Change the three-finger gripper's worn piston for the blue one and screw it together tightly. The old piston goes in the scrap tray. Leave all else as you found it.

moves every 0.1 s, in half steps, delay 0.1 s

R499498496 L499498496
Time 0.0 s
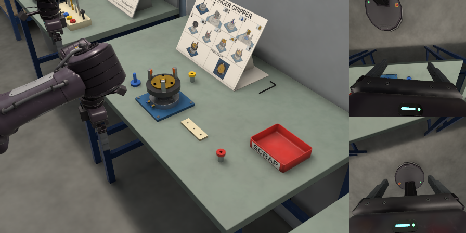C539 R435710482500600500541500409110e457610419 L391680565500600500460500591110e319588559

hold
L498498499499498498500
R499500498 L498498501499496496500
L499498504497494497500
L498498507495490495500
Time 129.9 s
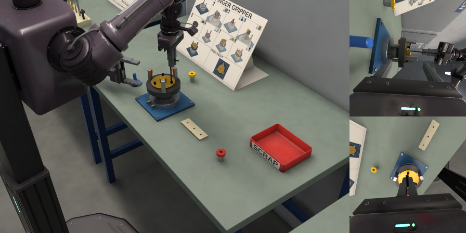C539 R490697562500600500439500421005e499596493 L458716579589500454500400500085e349654618

R494500493500616500500
R492498494500616500500e513524501
R493498496500616500500e505514503
R493500496500616500500
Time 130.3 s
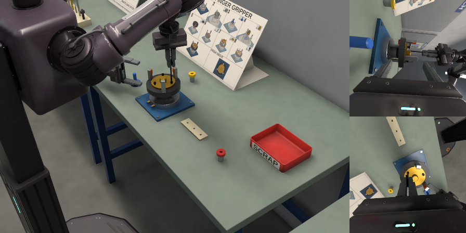C539 R489697561500600500400500497005e503600492 L458716579589500454500400500085e349654618

R493500498500616500500
R496498499500616500500e508522506
R496498499500618500500e498504509
R494498502500616500500e496502509
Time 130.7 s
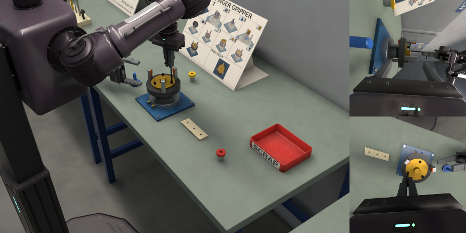C539 R488697562500600500435500576005e504604493 L458716579589500454500400500085e349654618

R494500502500616500500e495500510
R497500503501616502500e496504509
R499498504501616502500e495498510
R501498504500616500500
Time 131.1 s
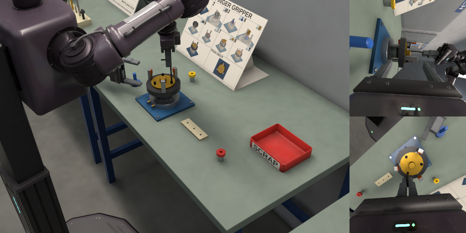C539 R487697563500600500517500599005e503604494 L458716579589500454500400500085e349654618

R503498503500616500500e496500509
R504500501500616500500e496502509
R504498501500616500500e496498507
R504500499500616500500e499504504
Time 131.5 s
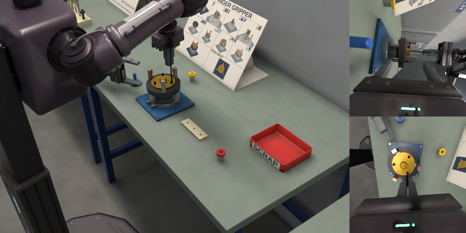C539 R488697565500600500587500549005e503604495 L458716579589500454500400500085e349654618

R506498498500616500500e497500505
R507498496501618502500e501506502
R507498496501610502500e506516500
R503502497500568500500
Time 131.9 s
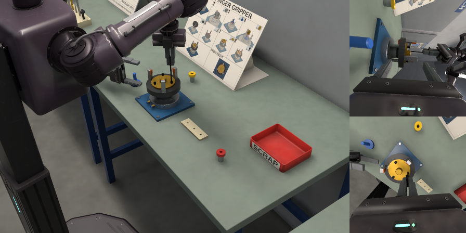C539 R489697565500600500594500466005e504605495 L458716579589500454500400500085e349654618

R501504496
R499506496
R499508496
R499506496
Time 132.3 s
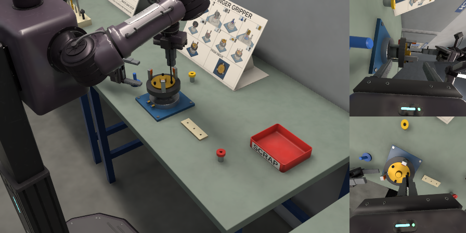C539 R489699565500600500590500457005e504607495 L458716579589500454500400500085e349654618

hold
hold
R497502497500452500500
R493500498500404500500e488480508
R493500496500386500500
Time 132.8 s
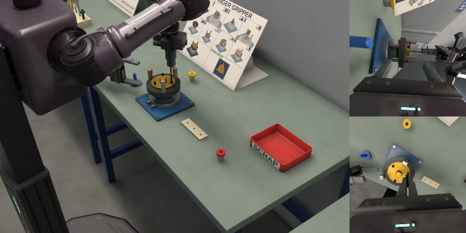C539 R489699565500600500598500480005e503605495 L458716579589500454500400500085e349654618

R493502496500384500500
R494502493500386500500e483472507
R496500493500386500500e483470505
R495500491500386500500e483474505
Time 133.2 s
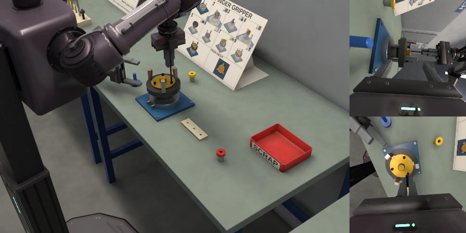C539 R488699564500600500579500562005e500599496 L458716579589500454500400500085e349654618

R497502490500386500500e483474505
R499502490502386499500e480472504
R499500490502394499500
R500494494499434498500
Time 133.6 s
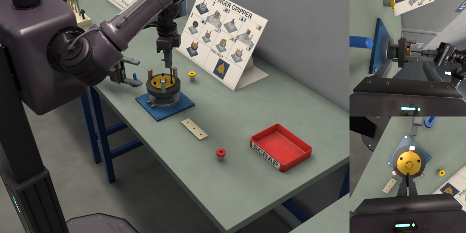C539 R487699563499600500505500600005e496593496 L458716579589500454500400500085e349654618

R501488498499484498500
R500488500500544500500
R501492502502592499500
R501498502500612500500e518528503
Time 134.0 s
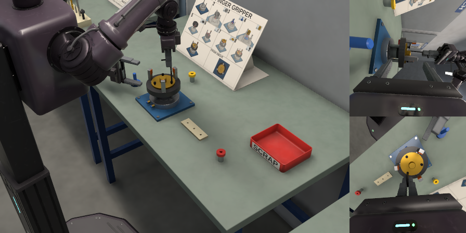C539 R487697563500600500510500600005e497594495 L458716579589500454500400500085e349654618

R503500503500614500500
R505500503500614500500e514530506
R504500501500614500500
R504498499500614500500e513528502
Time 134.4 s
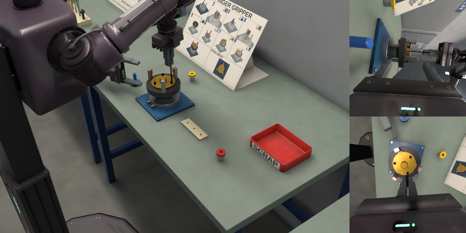C539 R488697564500600500582500557005e501600495 L458716579589500454500400500085e349654618

R506498498501614502500
R507498496500614500500e511526501
R505500495500606500500e509522502
R503502497500566500500
